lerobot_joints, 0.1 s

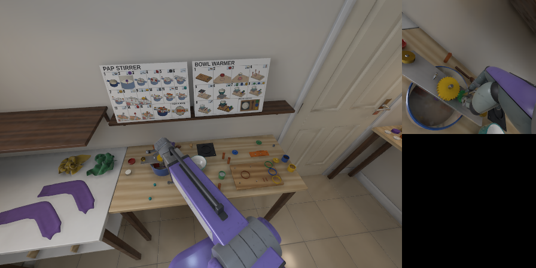R joints -9 82 58 -23 -51 37, 682 59 125, -2 -3 -100, 94 -33 -1, 0, tips 16 38 122, 16 61 122, 7 32 73, -8 29 66, -17 31 59. Torso joints 708. Base. Camera 31 136 892, 66 -31 -69, -43 -90 0
{"j1.pos": -9.2, "j2.pos": 81.5, "j3.pos": 58.2, "j4.pos": -22.7, "j5.pos": -51.5, "j6.pos": 37.1, "grip.pos": 0, "thumb_x.pos": 15.8, "thumb_y.pos": 38.2, "thumb_z.pos": 121.9, "index_x.pos": 16.4, "index_y.pos": 60.7, "index_z.pos": 122.0, "middle_x.pos": 6.8, "middle_y.pos": 32.4, "middle_z.pos": 72.6, "ring_x.pos": -7.6, "ring_y.pos": 29.3, "ring_z.pos": 66.1, "little_x.pos": -17.0, "little_y.pos": 31.1, "little_z.pos": 58.7, "t1.pos": 707.6, "forward.pos": 0.0, "left.pos": 0.0, "turn_left.pos": 0.0}

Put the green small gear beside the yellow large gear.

{"j1.pos": -8.8, "j2.pos": 81.3, "j3.pos": 61.3, "j4.pos": -20.9, "j5.pos": -52.0, "j6.pos": 36.1, "grip.pos": 1, "thumb_x.pos": 17.0, "thumb_y.pos": 46.1, "thumb_z.pos": 119.0, "index_x.pos": 17.0, "index_y.pos": 55.2, "index_z.pos": 120.2, "middle_x.pos": 6.8, "middle_y.pos": 32.4, "middle_z.pos": 72.4, "ring_x.pos": -8.0, "ring_y.pos": 29.6, "ring_z.pos": 65.1, "little_x.pos": -15.8, "little_y.pos": 30.4, "little_z.pos": 59.9, "t1.pos": 707.7, "forward.pos": 0.0, "left.pos": 0.0, "turn_left.pos": 0.0}
